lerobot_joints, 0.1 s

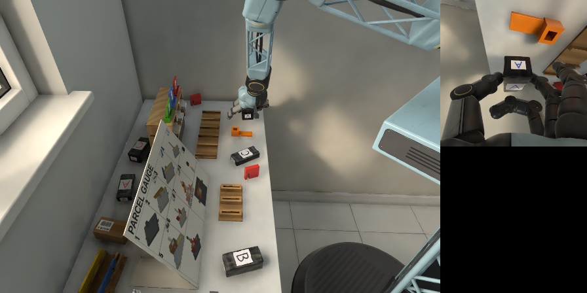R joints -37 68 -32 108 -10 -8 -16, 757 17 93, 42 -31 -85, 60 80 0, 49, tips 0 -32 174, 30 86 178, 0 39 182, -30 -25 119. Torso joints 731. Base. Camera 18 814 840, 57 -48 -67, -65 -76 0
{"j1.pos": -36.5, "j2.pos": 68.2, "j3.pos": -31.9, "j4.pos": 107.6, "j5.pos": -9.7, "j6.pos": -7.5, "j7.pos": -15.8, "grip.pos": 32, "thumb_x.pos": 0.0, "thumb_y.pos": -32.4, "thumb_z.pos": 173.5, "index_x.pos": 30.3, "index_y.pos": 85.7, "index_z.pos": 178.4, "middle_x.pos": 0.0, "middle_y.pos": 39.5, "middle_z.pos": 182.3, "ring_x.pos": -30.3, "ring_y.pos": -25.0, "ring_z.pos": 119.4, "t1.pos": 730.6, "forward.pos": 0.0, "left.pos": 0.0, "turn_left.pos": 0.0}

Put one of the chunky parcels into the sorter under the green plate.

{"j1.pos": -38.8, "j2.pos": 66.3, "j3.pos": -32.5, "j4.pos": 111.5, "j5.pos": -13.4, "j6.pos": -13.5, "j7.pos": -19.6, "grip.pos": 22, "thumb_x.pos": 0.0, "thumb_y.pos": -24.6, "thumb_z.pos": 171.8, "index_x.pos": 30.3, "index_y.pos": 86.1, "index_z.pos": 178.3, "middle_x.pos": 0.0, "middle_y.pos": 26.3, "middle_z.pos": 179.7, "ring_x.pos": -30.3, "ring_y.pos": -25.1, "ring_z.pos": 120.1, "t1.pos": 730.5, "forward.pos": 0.0, "left.pos": 0.0, "turn_left.pos": 0.0}
